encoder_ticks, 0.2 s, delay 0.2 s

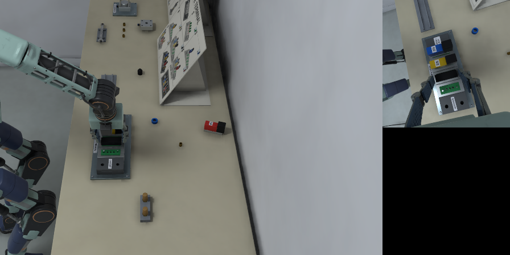R joints 77 48 49 106 -22 48 -96, 420 -229 72, 9 32 -94, 96 -26 1, 73. Torso joints 330. Camera 274 -1237 1157, 27 65 -71, 94 -32 7
2926,2594,2600,3252,1799,2594,951,73,330

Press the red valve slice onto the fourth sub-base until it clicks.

2889,2538,2599,3217,1844,2624,1048,73,330
